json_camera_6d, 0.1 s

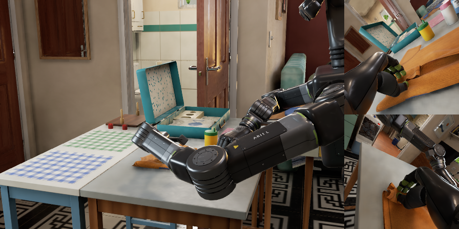R 186 164 1227, -25 97 -2, -72 -20 -67, 2, tips 15 41 122, 20 58 125, 4 58 124, -13 54 122, -28 56 109. L -26 146 1318, 9 76 65, -13 65 -75, 15, tips 15 -32 124, 21 -62 125, 4 -62 125, -13 -62 122, -28 -64 109. Base. Camera 460, -2 -98 -22
{"right": {"position": [0.186, 0.164, 1.227], "rotation": [0.651, 0.151, -0.744, -0.717, -0.198, -0.668], "gripper": 0.002, "thumb": [0.015, 0.041, 0.122], "index": [0.020, 0.058, 0.125], "middle": [0.004, 0.058, 0.124], "ring": [-0.013, 0.054, 0.122], "little": [-0.028, 0.056, 0.109]}, "left": {"position": [-0.026, 0.146, 1.318], "rotation": [0.987, 0.016, -0.162, -0.133, 0.653, -0.746], "gripper": 0.015, "thumb": [0.015, -0.032, 0.124], "index": [0.021, -0.062, 0.125], "middle": [0.004, -0.062, 0.125], "ring": [-0.013, -0.062, 0.122], "little": [-0.028, -0.064, 0.109]}, "base": [0.000, 0.000, 0.000]}

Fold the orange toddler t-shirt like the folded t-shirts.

{"right": {"position": [0.186, 0.161, 1.222], "rotation": [0.658, 0.153, -0.737, -0.718, -0.166, -0.676], "gripper": 0.000, "thumb": [0.016, 0.046, 0.121], "index": [0.021, 0.054, 0.124], "middle": [0.004, 0.056, 0.123], "ring": [-0.013, 0.054, 0.122], "little": [-0.028, 0.056, 0.109]}, "left": {"position": [-0.027, 0.148, 1.316], "rotation": [0.987, 0.021, -0.161, -0.140, 0.619, -0.773], "gripper": 0.015, "thumb": [0.015, -0.031, 0.125], "index": [0.021, -0.062, 0.125], "middle": [0.004, -0.062, 0.125], "ring": [-0.013, -0.062, 0.122], "little": [-0.028, -0.064, 0.109]}, "base": [0.000, 0.000, 0.000]}
